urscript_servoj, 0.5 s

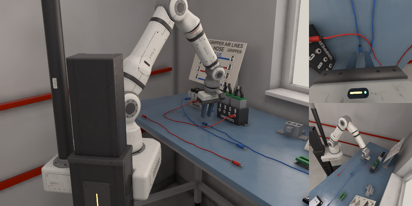R joints 39 32 111 25 37 -98, 491 -281 54, 20 16 -97, -63 78 0, 24. Torso joints 498. Base. Camera -984 -328 539, 94 19 -28, 19 -98 -2
servoj([0.6891, 0.5518, 1.9294, 0.4324, 0.6489, -1.7098])
rq_move(199)
set_torso([0.498])
set_base([0.000, 0.000, 0.0000])

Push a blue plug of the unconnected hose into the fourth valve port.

servoj([0.6870, 0.5942, 1.9383, 0.4611, 0.6014, -1.7428])
